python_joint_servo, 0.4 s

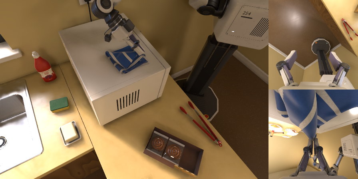R joints 149 51 64 2 -90 66, 526 -514 359, 10 73 -68, -100 7 -7, 2. L joints 155 0 86 0 -69 0, 564 247 400, 0 0 -100, 0 -100 0, 96. Torso joints 774. Camera 1034 -418 844, -54 -12 -84, -27 96 4
right.servo_j([2.594, 0.894, 1.114, 0.043, -1.572, 1.154])
right.gripper.move(0.002)
left.servo_j([2.704, 0.003, 1.499, -0.002, -1.204, 0.000])
left.gripper.move(0.096)
torso.move(0.774)

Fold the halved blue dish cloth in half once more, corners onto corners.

right.servo_j([2.608, 0.940, 1.273, -0.022, -1.450, 1.118])
right.gripper.move(0.003)
